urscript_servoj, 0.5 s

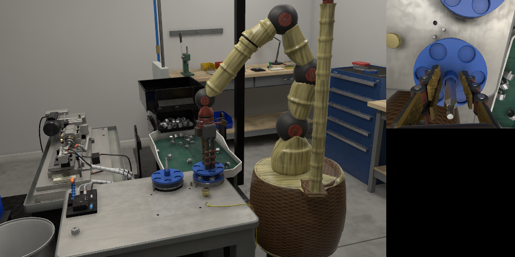R joints -3 -14 31 123 0 40 -26, 378 16 87, -1 0 -100, 47 -88 0, 35. Torso joints 158. Base. Camera 275 1406 690, 11 -95 -31, -99 -10 -4
servoj([-0.0443, -0.2440, 0.5461, 2.1479, -0.0012, 0.6956, -0.4467])
rq_move(187)
set_torso([0.158])
set_base([0.000, 0.000, 0.0000])

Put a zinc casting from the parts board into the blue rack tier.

servoj([-0.0389, -0.2653, 0.5256, 2.1507, 0.0083, 0.7310, -0.4590])
rq_move(181)
